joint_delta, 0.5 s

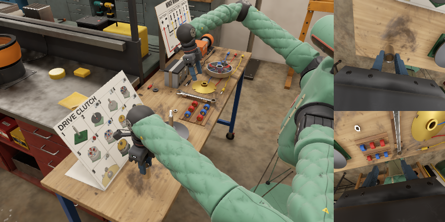R joints 112 30 -94 108 -53 94 -102, 612 6 185, -31 0 -95, 0 -100 0, 62. L joints -2 104 10 116 105 -90 28, 580 574 127, 0 1 -100, 0 -100 -1, 29. Torso joints 503. Base. Camera 254 1045 807, 36 -70 -61, -90 -44 -2

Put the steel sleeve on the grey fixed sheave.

R499499499500499499501500 L399623611537602573582471 T502 B500500500
